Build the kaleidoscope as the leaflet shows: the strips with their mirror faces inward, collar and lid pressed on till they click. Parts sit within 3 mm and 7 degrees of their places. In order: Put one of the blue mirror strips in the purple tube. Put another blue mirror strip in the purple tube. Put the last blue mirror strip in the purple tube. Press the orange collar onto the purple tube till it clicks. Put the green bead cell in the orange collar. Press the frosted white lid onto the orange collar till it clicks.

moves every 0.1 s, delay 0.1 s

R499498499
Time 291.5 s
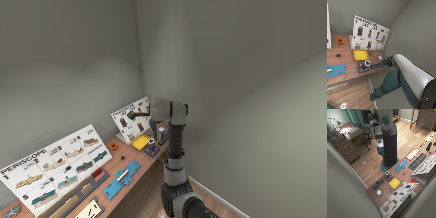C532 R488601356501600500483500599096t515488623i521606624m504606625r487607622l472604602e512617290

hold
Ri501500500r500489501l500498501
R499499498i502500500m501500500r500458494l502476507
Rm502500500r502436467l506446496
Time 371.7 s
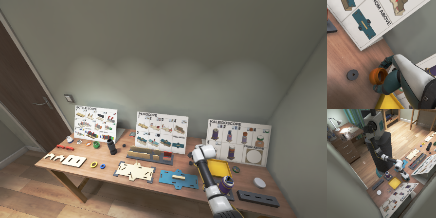C532 R567684375518598502493500600049t515511625i524576625m506575625r490540565l479539559e556635271

R515449464500517500500t503535491i498482496m500482494r500500497l501501497
R518452456499520500500
R521458449499521500500r500500497
R522462446499521500500r500500497l500500498
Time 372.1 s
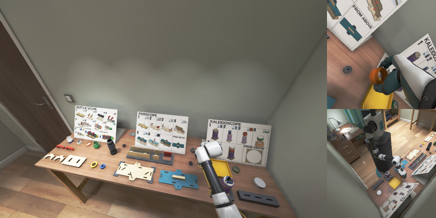C532 R572666364517598499511499599047t515513624i524576625m506575625r490540561l479540555e563636262

R523465444499521500500
R524468444499521500500r500501497l500500498
R524474444499522500500
R524482446499522499500
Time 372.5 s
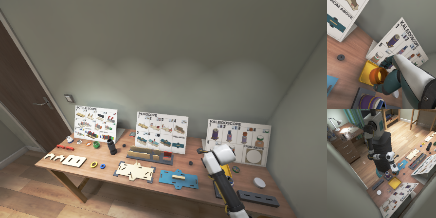C532 R580653344516599494537500593047t515513624i524576625m506575625r491540558l479540553e576634250

R520492454499521499500r499501499l500501499
R516500464499519500500
R509508479499513500500
R503512491r500502499l500501499
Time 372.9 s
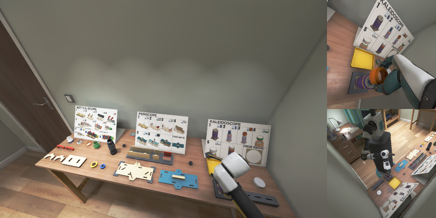C532 R588649326514599490560499580047t515513624i524576625m506575625r490541557l479541552e591626239

R499511498499502500500
hold
R499500501
hold
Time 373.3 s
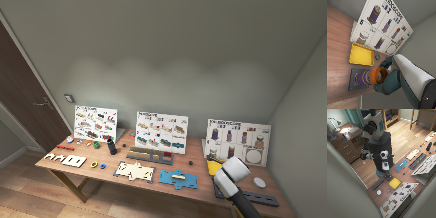C532 R589653323513599489565500576047t515513624i524576625m506575625r490543556l478542551e591627236

hold
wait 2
R498499502
hold
hold
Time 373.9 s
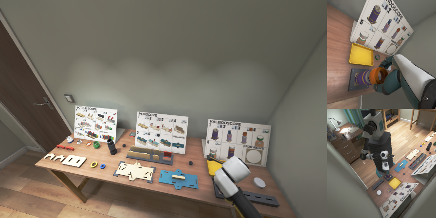C532 R589653324513598489565500576047t515513624i524576625m506575625r490543556l478542551e591627236

R498499500
hold
hold
R500500501501500498500
R501502502502500498500
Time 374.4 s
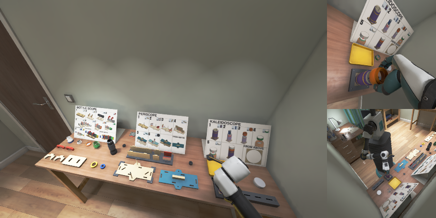C532 R589653324513598489565500576047t515513624i524576625m506575625r490543556l478542551e590627236

R500504502
R499505501501500499500
R498507501
R498507500
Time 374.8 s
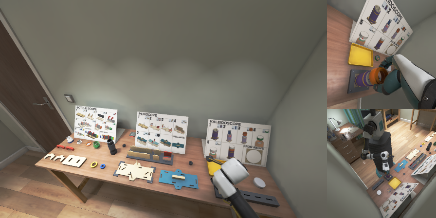C532 R589655324515598490565498576047t515513624i524576625m506575625r490543556l478542551e588628235

R498507500
R498507499
R498506500
R499505500
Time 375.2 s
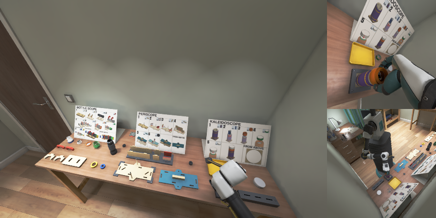C532 R589658324515598490565498576047t515513624i524576625m506575625r490543556l478542551e586630234

R499503501
hold
hold
hold
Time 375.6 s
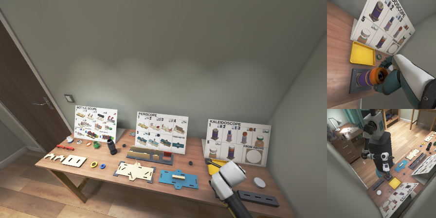C532 R589660324515598490565497576047t515513624i524576625m506575625r490543556l478542551e585630233

hold
R499501501
R499504500
R499506500
R498505500
R498505501
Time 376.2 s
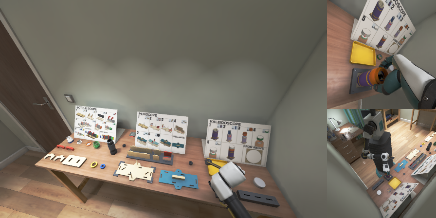C532 R589661324515598491565497576047t515513624i524576625m506575625r490543556l478542551e584631233

R499507501
hold
hold
hold
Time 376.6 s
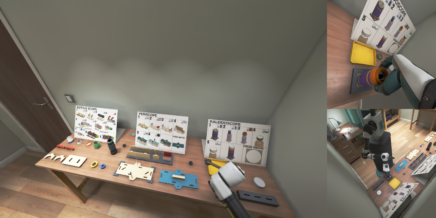C532 R590662325515598491565497576047t514513624i523575625m506575625r490543556l478542551e584631234

R499505500t502518498i499491499m500491498
Rt500501500i500501500m500500501
R499504500t500498500i500502500m500502500
Rt500496500i500504500m500504500
R498499500t501492500i500510500m500511500r500499502l500499501
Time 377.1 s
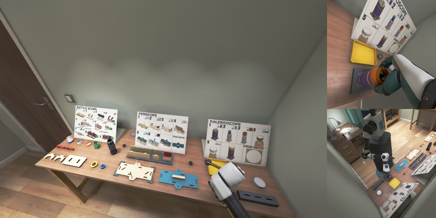C532 R589663325515598490565498576052t514510624i523577625m505577625r490543556l478542551e583631233

R498494499t501491500i500512500m501513500r500497503l501498505
R498484499t501496500i500509500m501509500r500499505l500499504
R499474500t501500500r500499503l501498504
R499467503497496500500r500501505l500499505
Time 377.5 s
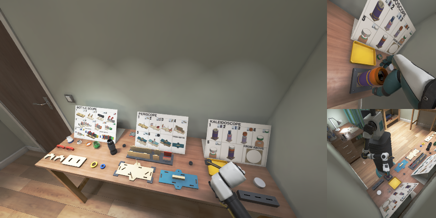C532 R589660324515598491565497576071t515503624i523589625m506589625r490541560l478540555e584631233

R500466508494490501500t500502500r500499505
R501472515490482504500r500499505
R504482520487476506500
R508493522488475507500
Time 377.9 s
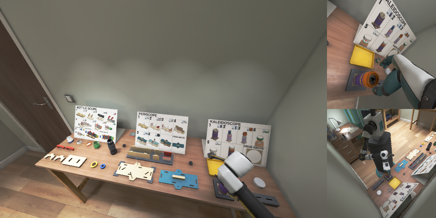C532 R590649327514598485552506585069t515505624i523589625m506589625r490540565l478539559e597622240

R512502522490476508500
R515508522493478509500
R523515526496479510500
R531521529499480511500
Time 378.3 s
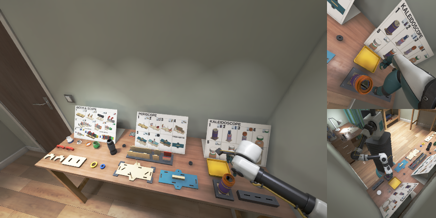C532 R596651336511596476519522596069t515505624i523589625m506589625r490540566l478539559e620587250

R538529531503482511500
R543534530507484510500
R545537527511488507500
R546537524514492505500
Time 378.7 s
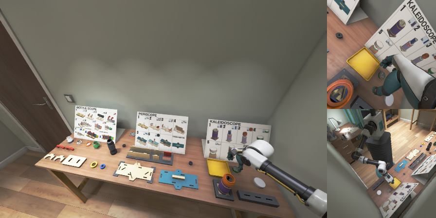C532 R609661345503598481498519598069t515505624i523589625m506589625r490540566l478539559e617592251

R540537518514496503500
R532536512512499501500
R521531506509500500500
R512525503
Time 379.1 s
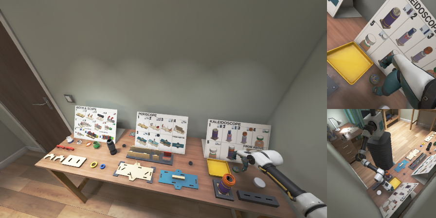C532 R623674353500600496492504600069t515505624i523589625m506589625r490540566l478539559e611604253

R505515501503500499500
hold
hold
hold
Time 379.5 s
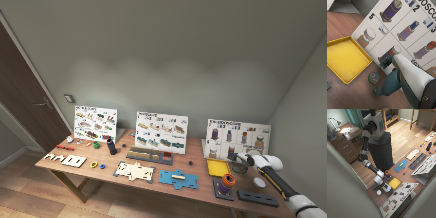C532 R626680353500600500492500600069t515505624i523589625m506589625r490540566l478539559e607608255

hold
hold
R499498499
R500498498
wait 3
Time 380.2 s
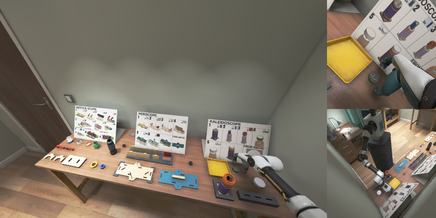C532 R626680353500600500492500600069t515505624i523589625m506589625r490540566l478539559e607608255

R499509500t500506500i500495500m500495500
R499519500
R498524500t500506500m500495500
R498520500t500504500m500498500
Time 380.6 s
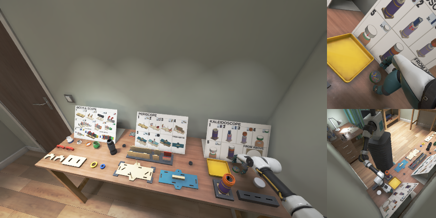C532 R626684353500600500492500600060t515509624i523585625m506584625r490540566l478539559e605611256

R498511500t501511500i500495500m500495499r500500498l501500499
Rt500504500i500498500m500498500r499500500l501500500
Rt500498500m500500501
R499498499500501500500m500502500r500500501l500500501
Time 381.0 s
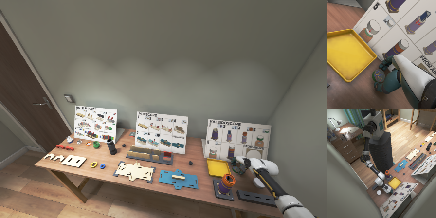C532 R626689353500600500492500600049t515517624i523581625m506581625r490540565l479539559e602614258

Rm500501500
hold
hold
Rt500506500i500495500m500495500
hold
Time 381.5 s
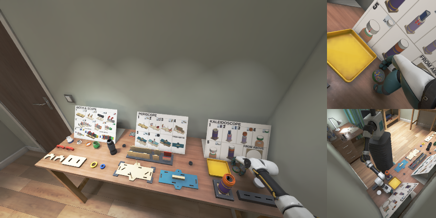C532 R626689353500600500493500600055t515512624i523582625m506582625r490540566l479539560e602614258

Rm500495500
Rt500504500i500495500m500495500
Rt500504500i500495500m500495500
Ri500495500m500495500
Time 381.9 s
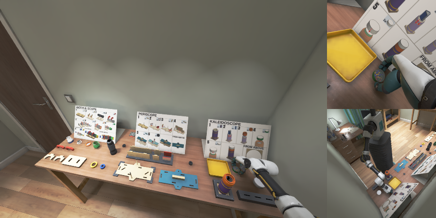C532 R626689353500600500493500600042t515518624i523576625m506576625r490540566l479539560e602614258

Rt500503500i500495500m500495500
Rt500503500i500495500m500495500
R499492499t500499500i500499500m500495500
R498482499499500500500t500504499i500498499m500499499
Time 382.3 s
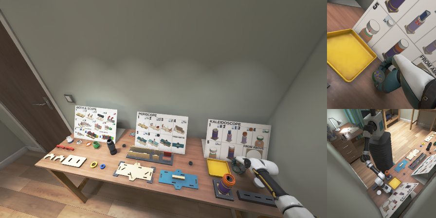C532 R626689353500600500493500600036t515519624i523571626m506570626r490540566l479539560e602614258

R494471500497501501500t501513497i500495498m500496498r500501498l500501498
R486464502495504503500t502522495i499491498m500493497r500500497l501500497
R475459506497509503500t502522495i499490498m500491497
R464453512501513501500i499489498m500490497r500500497l501501497
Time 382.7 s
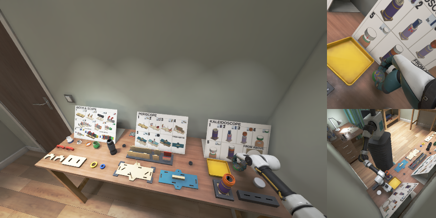C532 R623679353498600496496504600033t515522624i524571625m506570625r490540564l479539557e606610256

R456450511505517497500r500500497l501500498
R453450504506520494500l500500498
R455453489504523493500m499490497r500500497l500500498
R459456474500525493500
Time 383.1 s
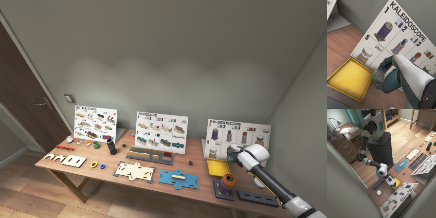C532 R608661357502600502518498598033t515522624i524570625m507570625r490540561l479539555e608608251

R466461459496527495500r500501497l500501498
R472467448493529498500
R476475442493531502500
R479484442496532504500i498489497r499501498l500501498
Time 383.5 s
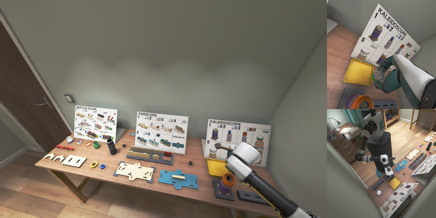C532 R596647341507600496551500586033t515522624i524570625m506570625r490541558l479540553e609608247

R483495451500530504500
R488505466503525503500
R490513479505520502500r500502499
R493517490503512501500
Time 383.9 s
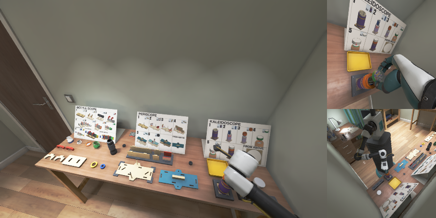C532 R590646325500600498578501563033t515522624i524570625m506569625r490542556l478541551e609609240

R495516496501506500500
R498511500
hold
hold
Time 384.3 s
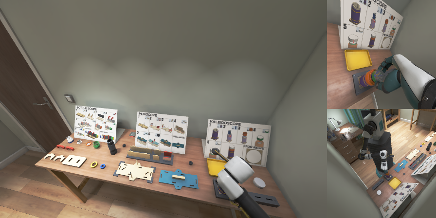C532 R589651323500600500583500556033t515522624i524570625m506569625r490543556l478541551e596622235

hold
hold
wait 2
R497499502
hold
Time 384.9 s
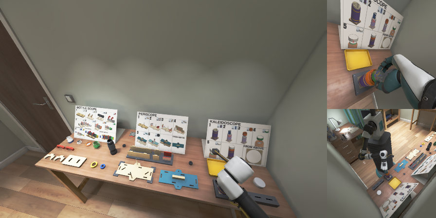C532 R589651323500600500583500556033t515522624i524570625m506569625r490543556l478541551e596622236

hold
hold
R500500501
R501502501500500499500
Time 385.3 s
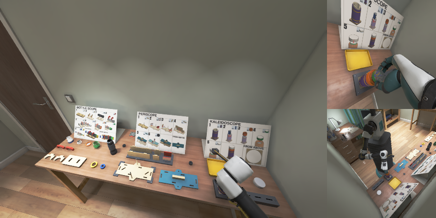C532 R589651323500600500583500556033t515522624i524570625m506569625r490543556l478541551e595623236

R500503501
R499504501
R498505501
R498505501t500521495
